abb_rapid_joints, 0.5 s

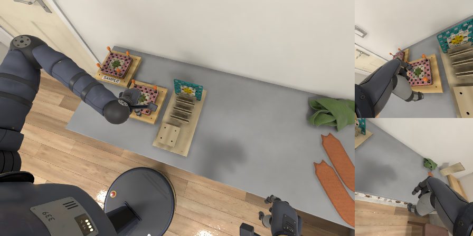R joints 25 89 -32 120 67 -52 31, 470 -386 197, 0 0 -100, 99 12 0, 15, tips 15 26 124, 15 68 126, 6 43 74, -10 40 66, -22 39 59. L joints 93 42 -106 127 55 -104 131, 459 199 177, 2 2 -100, -69 -72 -3, 46, tips 15 -5 125, 15 -90 126, 6 -44 74, -10 -40 66, -21 -39 60. Torso joints 708. Base. Camera 368 -139 794, 23 27 -93, 67 -74 -5
T_ROB_R: MoveAbsJ [25.5,88.9,-31.9,120.3,67.3,-51.9,31.5], vmax, fine, tool0;
T_ROB_R: g_MoveTo 15.2;
T_ROB_R: Set_thumb [14.5,25.6,123.8];
T_ROB_R: Set_index [15.2,68.4,125.8];
T_ROB_R: Set_middle [6.3,43.1,73.9];
T_ROB_R: Set_ring [-9.7,39.9,65.5];
T_ROB_R: Set_little [-21.6,38.9,59.0];
T_ROB_L: MoveAbsJ [92.9,41.8,-105.6,127.0,54.7,-104.0,131.1], vmax, fine, tool0;
T_ROB_L: g_MoveTo 46.4;
T_ROB_L: Set_thumb [14.7,-5.1,125.1];
T_ROB_L: Set_index [14.6,-89.5,126.2];
T_ROB_L: Set_middle [6.2,-43.5,74.1];
T_ROB_L: Set_ring [-9.6,-40.1,65.8];
T_ROB_L: Set_little [-21.4,-39.2,59.7];
Set_torso [708.4];
Set_base [0.0,0.0,0.0];

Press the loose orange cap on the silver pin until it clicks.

T_ROB_R: MoveAbsJ [25.4,88.8,-31.9,120.3,67.1,-51.9,31.5], vmax, fine, tool0;
T_ROB_R: g_MoveTo 15.4;
T_ROB_R: Set_thumb [14.7,25.8,123.8];
T_ROB_R: Set_index [15.0,68.2,125.7];
T_ROB_R: Set_ring [-9.7,39.9,65.7];
T_ROB_R: Set_little [-21.2,39.0,58.6];
T_ROB_L: MoveAbsJ [98.5,47.1,-103.4,139.1,56.1,-99.3,118.4], vmax, fine, tool0;
T_ROB_L: g_MoveTo 70.7;
T_ROB_L: Set_thumb [15.2,12.6,123.1];
T_ROB_L: Set_index [15.4,-106.0,124.1];
T_ROB_L: Set_middle [6.4,-43.4,74.0];
T_ROB_L: Set_ring [-9.6,-40.2,65.6];
T_ROB_L: Set_little [-21.3,-39.2,59.8];
Set_torso [709.3];
Set_base [0.1,0.1,0.0];
